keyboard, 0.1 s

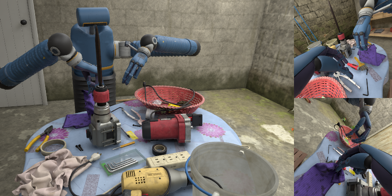R -227 340 874, 3 100 1, 90 -3 43, 0, tips 15 34 144, 24 49 142, 7 49 142, -9 36 58. L -85 311 969, -42 89 -20, -3 21 98, 34, tips 15 -16 145, 24 -66 142, 6 -66 142, -9 -31 71. Camera 1203, 2 38 93, 100 -4 0

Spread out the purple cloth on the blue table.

R> x1
